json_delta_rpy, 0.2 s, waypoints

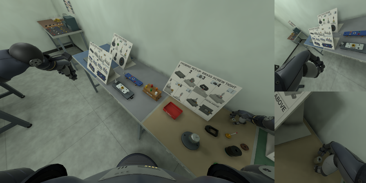R 401 -710 29, 0 0 -100, 94 -35 0, 39, tips 15 20 124, 24 74 125, 6 74 126, -10 40 66, -21 39 60. L 518 360 331, 0 -1 -100, -99 -17 0, 0, tips 15 -45 123, 24 -50 125, 6 -51 125, -10 -43 56, -22 -42 51. Base. Head 0 50. Camera 127 0 678, 64 0 -77, 0 -100 0

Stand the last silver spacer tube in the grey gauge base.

{"right": {"position": {"x": -0.1, "y": -0.2, "z": 0.1}, "grip": 0.32, "thumb": {"thumb_x": 0.0, "thumb_y": 5.0, "thumb_z": 0.0}, "index": {"index_x": 0.0, "index_y": -3.5, "index_z": 0.0}, "middle": {"middle_x": 0.0, "middle_y": -5.5, "middle_z": 0.0}, "little": {"little_x": -0.2, "little_y": 0.0, "little_z": -0.1}}, "left": {"position": {"x": 0.1, "y": -0.1, "z": 0.0}, "thumb": {"thumb_x": 1.9, "thumb_y": -14.0, "thumb_z": -5.7}, "index": {"index_x": -2.4, "index_y": 7.9, "index_z": -3.4}, "middle": {"middle_x": -0.4, "middle_y": 6.4, "middle_z": -3.2}, "ring": {"ring_x": -0.1, "ring_y": -0.2, "ring_z": -0.3}, "little": {"little_x": 0.3, "little_y": 0.0, "little_z": 0.0}}, "base": {"forward": 0.2, "left": 0.0, "turn_left": 0.0}}
